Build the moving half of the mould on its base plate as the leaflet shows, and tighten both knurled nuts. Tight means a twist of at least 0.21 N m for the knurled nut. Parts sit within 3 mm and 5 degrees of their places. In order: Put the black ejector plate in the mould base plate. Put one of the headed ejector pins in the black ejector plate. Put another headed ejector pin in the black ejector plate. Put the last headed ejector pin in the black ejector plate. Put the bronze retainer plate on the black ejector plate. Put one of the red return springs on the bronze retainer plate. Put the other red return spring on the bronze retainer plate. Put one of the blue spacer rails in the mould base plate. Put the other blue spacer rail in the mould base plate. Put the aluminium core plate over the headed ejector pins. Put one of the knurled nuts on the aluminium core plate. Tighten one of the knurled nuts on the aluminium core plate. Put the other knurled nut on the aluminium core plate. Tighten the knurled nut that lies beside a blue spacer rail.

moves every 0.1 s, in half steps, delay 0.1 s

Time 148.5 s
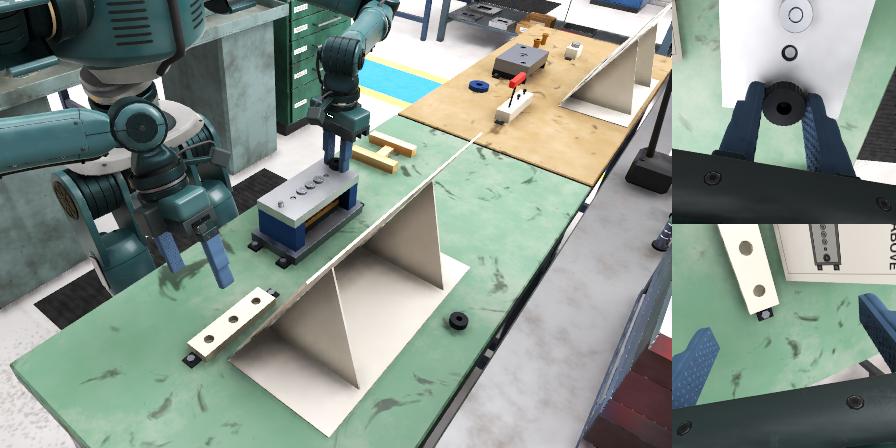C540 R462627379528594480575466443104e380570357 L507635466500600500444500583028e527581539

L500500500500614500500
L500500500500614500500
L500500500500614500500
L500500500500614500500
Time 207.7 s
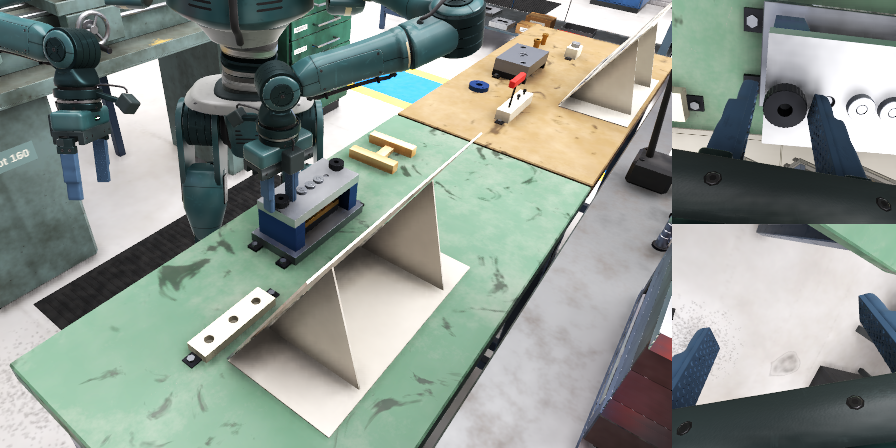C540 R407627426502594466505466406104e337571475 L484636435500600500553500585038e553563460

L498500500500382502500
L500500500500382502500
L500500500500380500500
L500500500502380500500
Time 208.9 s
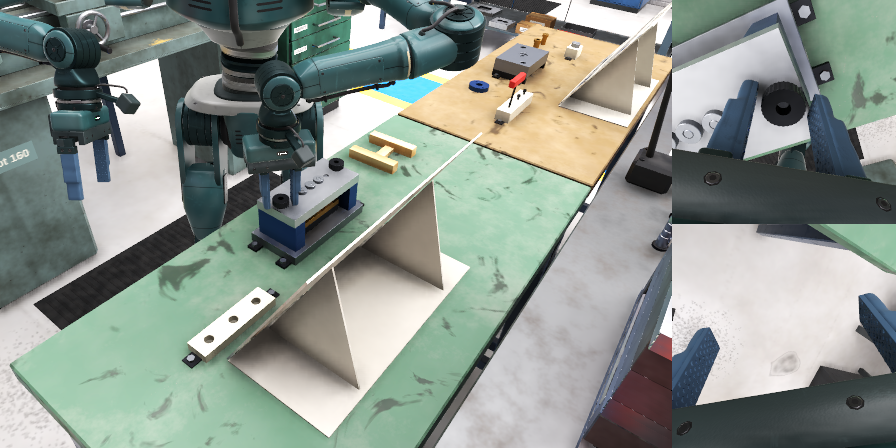C540 R407627426502594466505466406104e337570475 L484635435500600500413500450038e553569461

L500500500500390500478
L500502502502430500500
L500500500500474500500
L500500500500496500500
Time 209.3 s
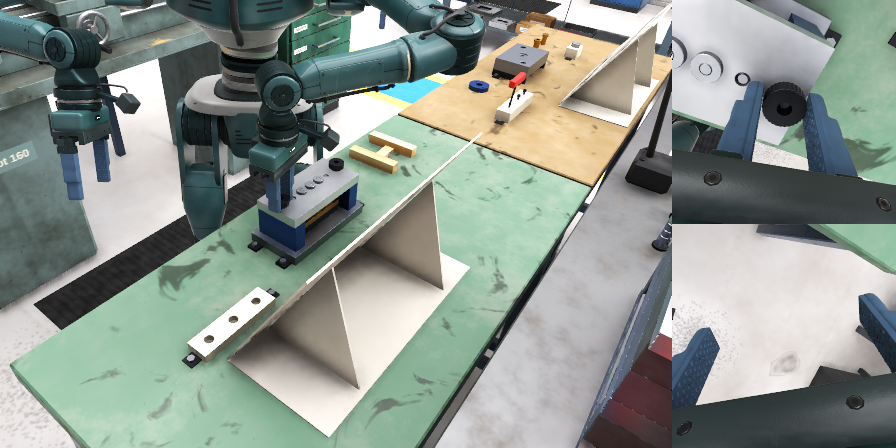C540 R407627426502594466505466406104e337570475 L484635435500600500460500408028e554571462

L500500500500508500500
L500500500500546500500
L500500500500586500500
L500500500500604500500e497484495
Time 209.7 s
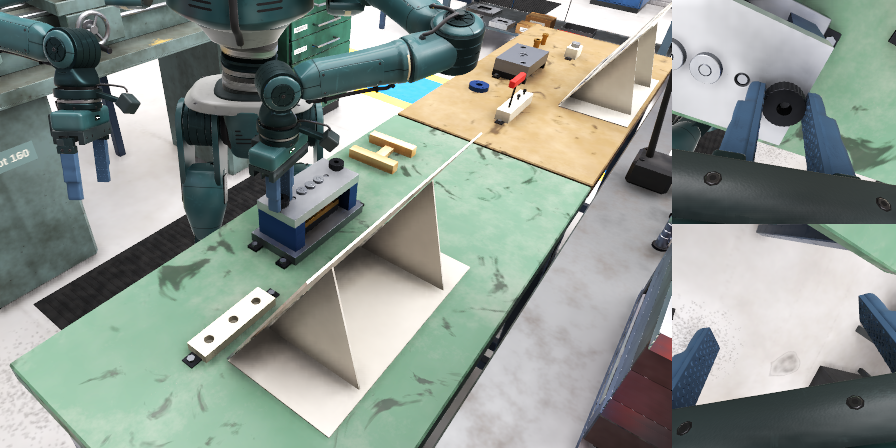C540 R407627426502594466505466406104e337570475 L484635435500600500441500419028e554570462

L500500500500606500500
L500500500498606500500
L500500500498608500500
L500500500498610500500
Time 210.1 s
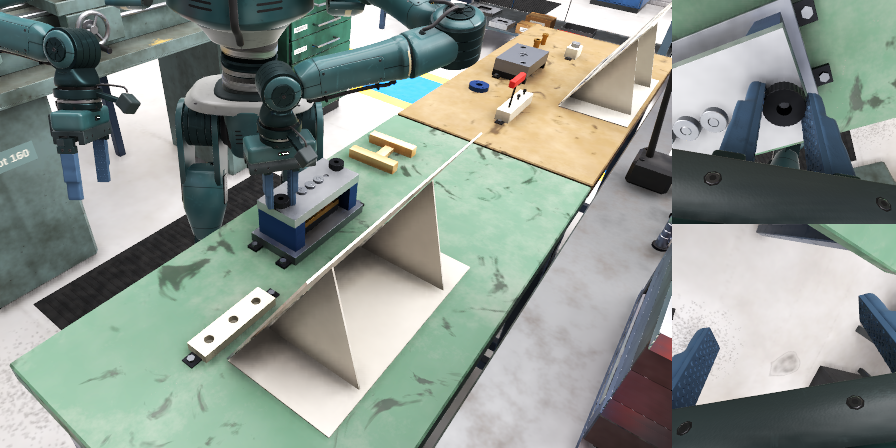C540 R407627426502594466505466406104e337570475 L484635435500600500401500485028e553568461

L498500500498608500500
L498500500500608500500e498488498
L498500500500608500500
L498500500498608500500
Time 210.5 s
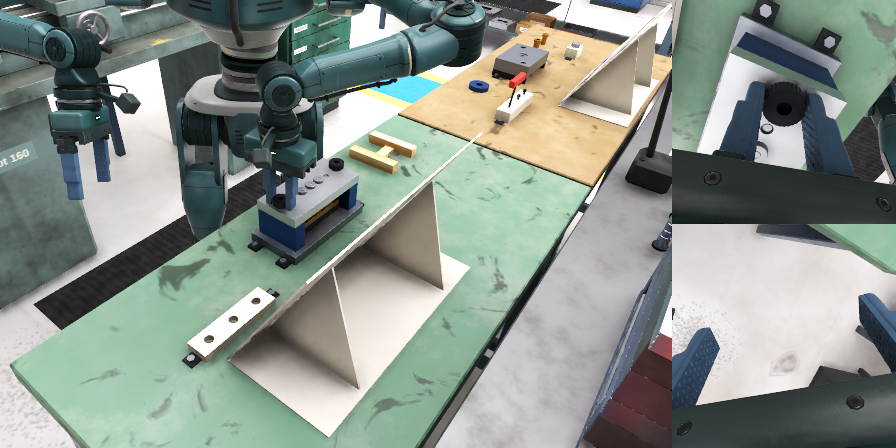C540 R407627426502594466505466406104e337570475 L484636435500600500421500561028e553566461

L498500500498608500500
L498500500498608500500
L498500500498608498500
L498500500498608498500e495484495
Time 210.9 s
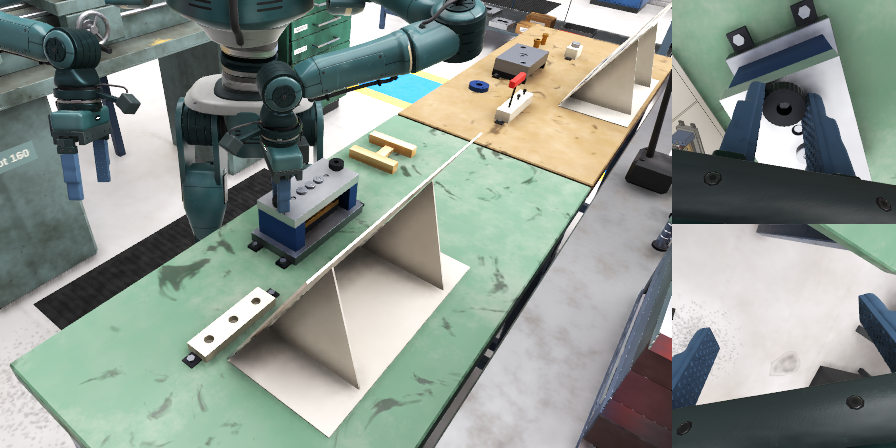C540 R407627426502594466505466406104e337570475 L484636435500600500489500599028e553564461

L498500500498608500500
L498500500500608500500
L498500500500604500500
L498500502500586500500
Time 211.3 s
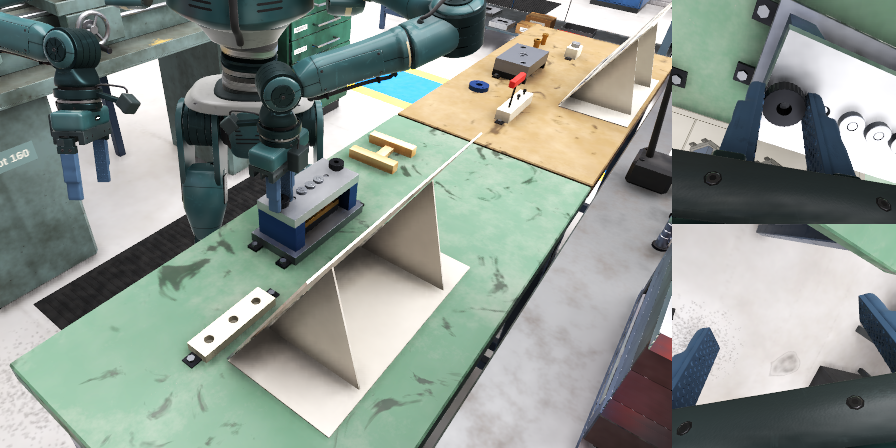C540 R407627426502594466505466406104e337570475 L484636435500600500563500577028e552562460

L498500502498564500500
L498500502500554500500
L498500502500554500500
L498500502500552500500
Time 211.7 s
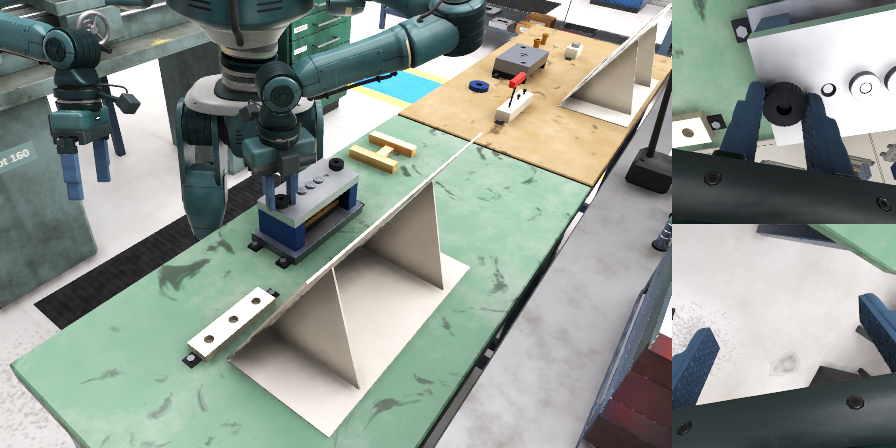C540 R407627426502594466505466406104e337570475 L484636435500600500592500539028e552562460

L498500502500552500500
L498500500500554500500
L498500500500556500500
L498500498500556500500
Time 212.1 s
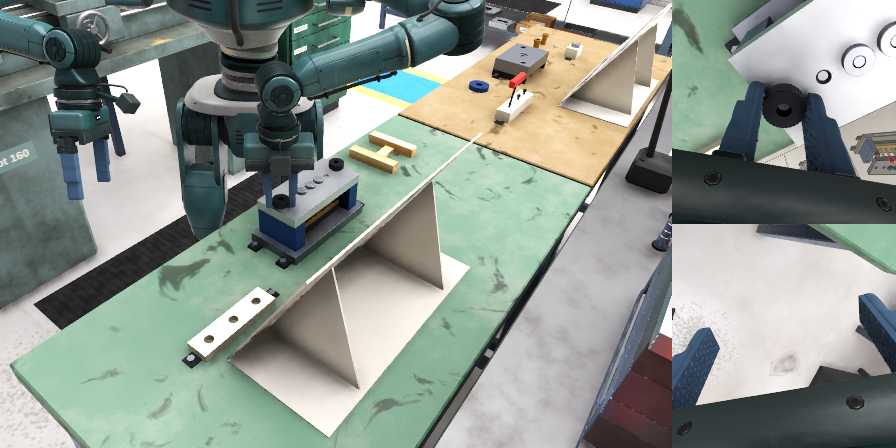C540 R407627426502594466505466406104e337570475 L484636435500600500600500501029e552562460

L498500500500554500500e502492500
L498500500500554502500
L498500500500550500500
L498500500500530500500
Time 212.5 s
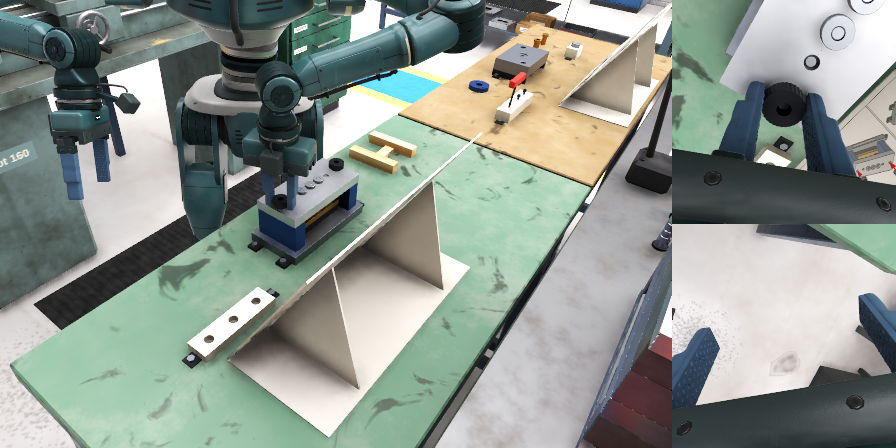C540 R407627426502594466505466406104e337570475 L484636435500600500593500463029e552561460

hold
hold
L500498502500504500515
L500498502500504500509
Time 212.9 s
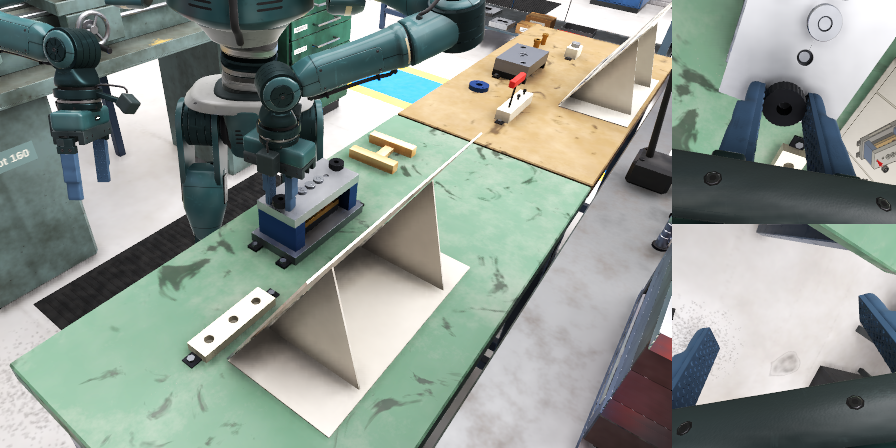C540 R407627426502594466505466406104e337570475 L484636435500600500590500455028e552561460

hold
hold
L500498498
L500484498
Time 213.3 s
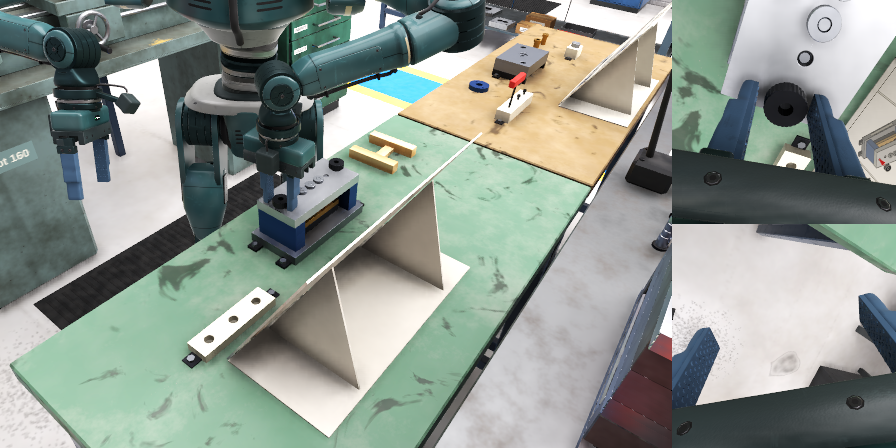C540 R407627426502594466505466406104e337570475 L484635435500600500589500454037e552560460

L498466502500498502500
L491454505497494504500
L480450509495488507522
L468452514490480511500
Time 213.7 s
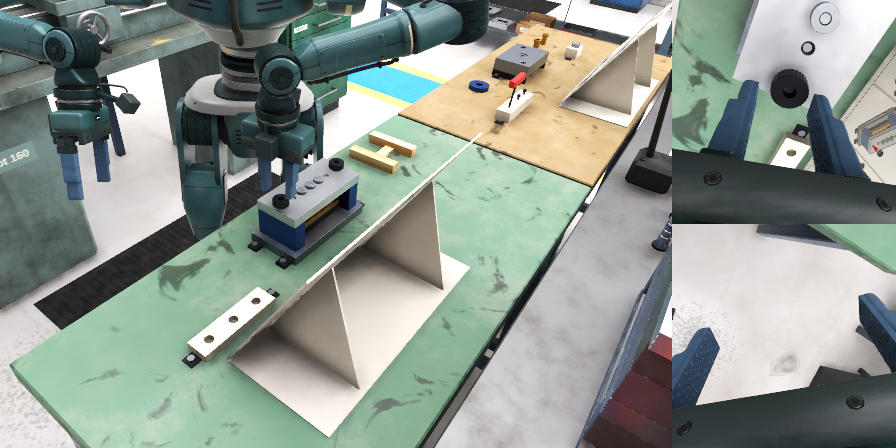C540 R407627426502594466505466406104e337570475 L481626436497600498591502458038e553557461

L462458515488472514500
L459462516486470516500
L459464516484470514500e492482497
L457466516484470514500e487478494
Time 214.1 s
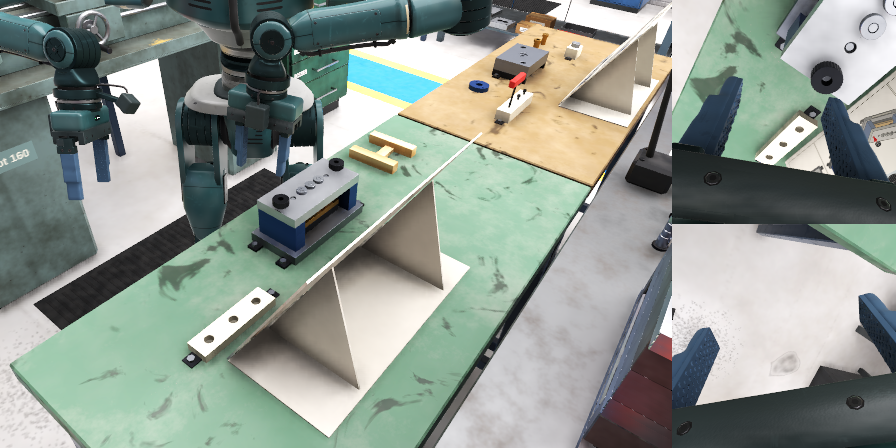C540 R407627426502594466505466406104e337570475 L473618439488598485597508478059e553553461

L459466516484472514500
L467470516487478508500
L474476512491486505500
L485488506495492503500
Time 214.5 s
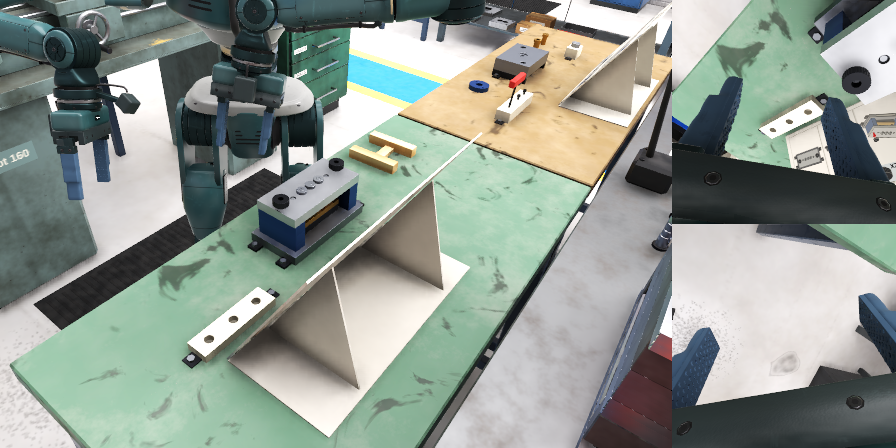C540 R407627426502594466505466406104e337570475 L466612442485595474599513493059e549549459

hold
L500500500
hold
hold
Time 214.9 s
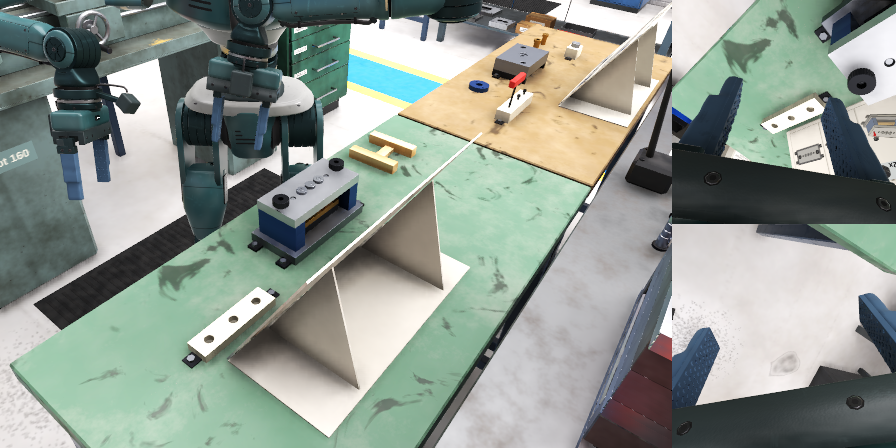C540 R407627426502594466505466406104e337570475 L465611443485595473599514494059e549549459

hold
hold
hold
hold
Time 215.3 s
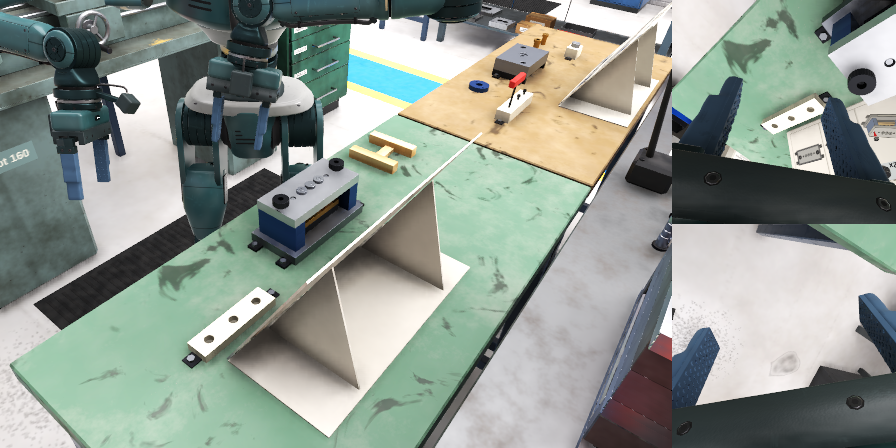C540 R407627426502594466505466406104e337570475 L465611443485595473599514494059e549549459

hold
hold
hold
hold
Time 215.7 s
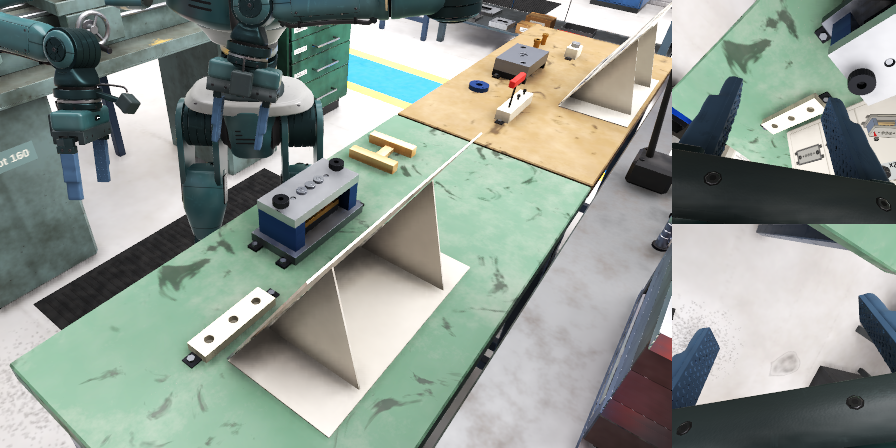C540 R407627426502594466505466406104e337570475 L465611443485595473599514494059e549549459

done
